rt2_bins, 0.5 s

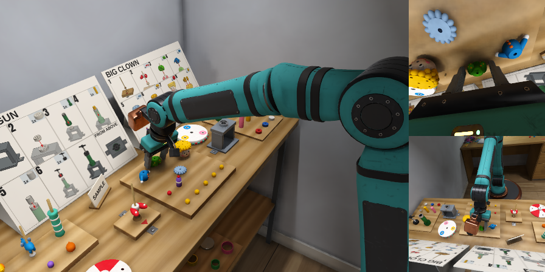R 795 116 20, 33 4 -94, -12 99 0, 54. Camera 50 528 645, 65 -54 -54, -64 -77 -1

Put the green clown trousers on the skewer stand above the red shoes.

0 128 128 128 128 128 128 173
